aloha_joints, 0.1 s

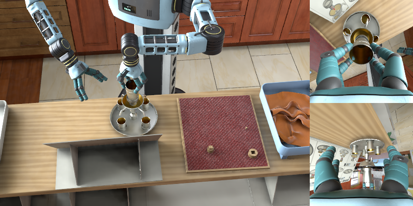R joints -66 131 41 114 140 -18 -150, 454 -79 111, 16 69 -71, -97 22 0, 112, tips 19 -66 131, 19 66 131, -19 66 131, -19 -66 131. L joints 101 36 -92 101 -81 93 -33, 463 112 219, 0 0 -100, -14 -99 0, 36, tips 19 26 130, 19 -26 131, -19 -25 131, -19 25 131. Torso joints 669. Base. Camera 1494 602 1525, -58 -22 -78, -36 93 0
[1.762, 0.631, -1.605, 1.759, -1.411, 1.617, -0.579, 0.32, 0.019, 0.026, 0.130, 0.019, -0.026, 0.131, -0.019, -0.025, 0.131, -0.019, 0.025, 0.131, -1.154, 2.292, 0.713, 1.993, 2.451, -0.316, -2.622, 1.00, 0.019, -0.066, 0.131, 0.019, 0.066, 0.131, -0.019, 0.066, 0.131, -0.019, -0.066, 0.131, 0.669, 0.000, 0.000, 0.000]

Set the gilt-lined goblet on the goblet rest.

[1.756, 0.631, -1.609, 1.763, -1.417, 1.610, -0.577, 0.19, 0.018, 0.016, 0.128, 0.019, -0.009, 0.126, -0.019, -0.010, 0.127, -0.019, 0.009, 0.126, -1.154, 2.292, 0.712, 1.994, 2.451, -0.316, -2.622, 1.00, 0.019, -0.066, 0.131, 0.019, 0.066, 0.131, -0.019, 0.066, 0.131, -0.019, -0.066, 0.131, 0.669, 0.000, 0.000, 0.000]
